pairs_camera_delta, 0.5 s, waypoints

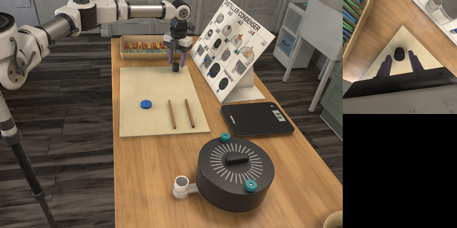R 22 -222 1195, -6 77 63, 88 34 -33, 46. Base. Camera 632, 5 -77 -63

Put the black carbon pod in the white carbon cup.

position x=+0 y=+1 z=+1 rotation rx=+0.0 ry=+0.0 rz=-0.1 grip=-40
